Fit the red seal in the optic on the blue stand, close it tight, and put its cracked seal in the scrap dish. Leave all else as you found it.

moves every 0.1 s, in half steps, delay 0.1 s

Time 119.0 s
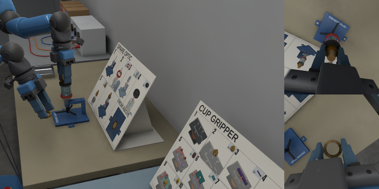C524 R424642520542591494484500401045e321598536 L431631568500600500454500589031e368585615

L498500500500608500500
L498500500500608500500
L498500500500600500511
L498500500500562500500
L498500500500522500500
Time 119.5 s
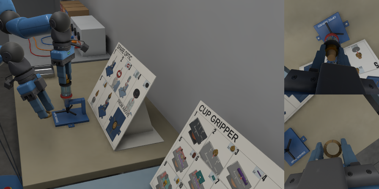C524 R424642520542591494484500401045e321598536 L431632568500600500539500592031e367585615

hold
L500498500500492500500
L500498500500452500500
L500500500500412500500
L500500502500396500500
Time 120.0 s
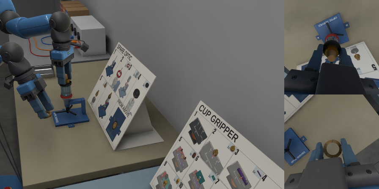C524 R424642520542591494484500401045e321598536 L430632568500600500507500600042e367585615

L500500502500392500500
L500498500500390500500
L500498500500392500500
L500500500500392500500
L500500500500392500500
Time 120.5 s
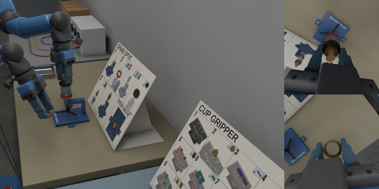C524 R424642520542591494484500401045e321598536 L430632568500600500417500556042e367585616

L498500500500392500500
L498500500500392500500
L500500500500392500500
L500498500500392500500
L500498500500392500500
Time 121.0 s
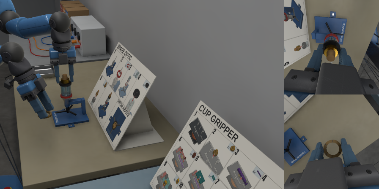C524 R424642520542591494484500401045e321598536 L430632568500600500410500457042e367585616

L500500500500392500500
L500500500500392500500
L500500500500392500500
L498500500500392500500
L498498500500392500500
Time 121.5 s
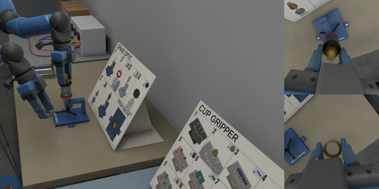C524 R424642520542591494484500401045e321598536 L430632568500600500492500400042e367585615

L500498502500392500500
L500500500498392500500
L500500500498392500500
L500500500500392500500
L500500500500392500500
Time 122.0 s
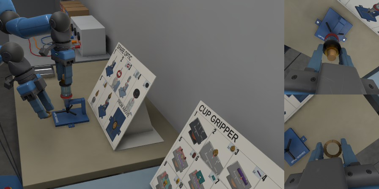C524 R424642520542591494484500401045e321598536 L430632568500600500582500443042e367585616

L500498500500392500500
L500498502500392500500
L500500500500392500500
L498500500500392500500
L498498500500400500500
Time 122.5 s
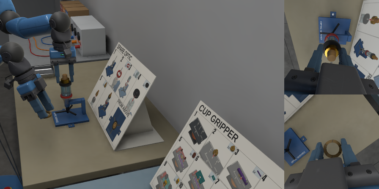C524 R424642520542591494484500401045e321598536 L430632568500600500591500542042e367585616

L500500500500438500500
hold
hold
L500498500500500500478
hold
hold
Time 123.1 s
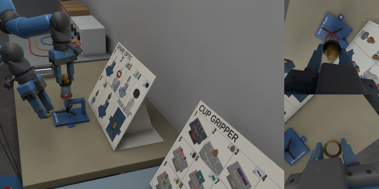C524 R424642520542591494484500401045e321598536 L430632568500600500576500565042e368585615

hold
hold
L498500500
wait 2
L498500500500546500500
L498500500500592500500
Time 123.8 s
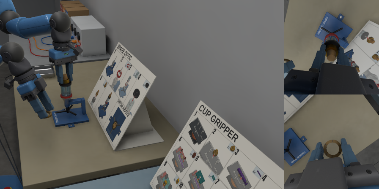C524 R424642520542591494484500401045e321598536 L431632568500600500584500554030e367585615

L498500500500604500500
L498500500500604500500
L498500500500606500500
L498500500500606500500
L498500500500606500500
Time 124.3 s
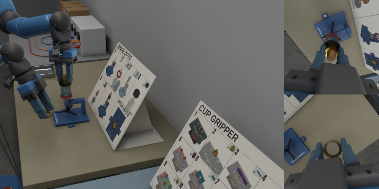C524 R424642520542591494484500401045e321598536 L431632568500600500590500457030e367585615

L498500500500606500500
L498500500500606500500
L498500500500606500500
L498500500500606500500
L498500500500606500500
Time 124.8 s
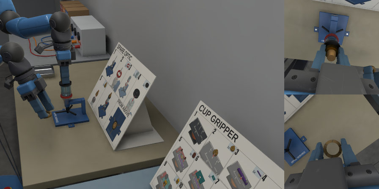C524 R424642520542591494484500401045e321598536 L431632568500600500510500401030e367585616

L498500500500606500500
L498500500500606500500
L498500500500606500500
L498500500500606500500
L498500500500606500500
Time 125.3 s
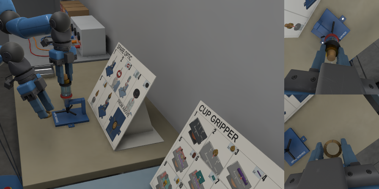C524 R424642520542591494484500401045e321598536 L431632568500600500420500439030e367585616

L498500500500606500500
L498500500500604500500
L498500500500604500500
L498500500500606500500
L498500500500606500500
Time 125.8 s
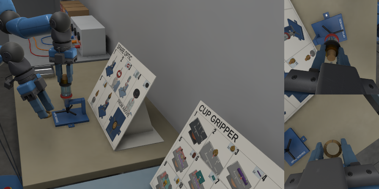C524 R424642520542591494484500401045e321598536 L431632568500600500407500536030e368585616

L498500500500606500500
L498500500500602500500
L498500500500584500500
L498500500500564500500
L498500500500556500500
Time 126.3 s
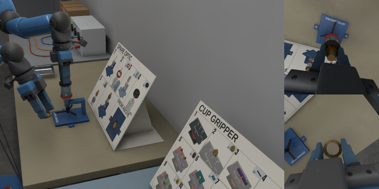C524 R424642520542591494484500401045e321598536 L431632568500600500466500594030e368585615

L498500500500550500500
L498500500500530500500
hold
hold
L498500500500520500500
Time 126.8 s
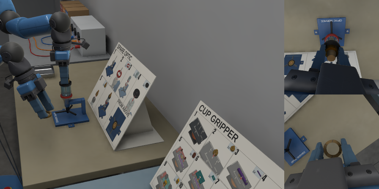C524 R424642520542591494484500401045e321598536 L430632568500600500488500599031e367585615

L498500500500534500500
L500500500500526500500
hold
hold
L500500500500502500533
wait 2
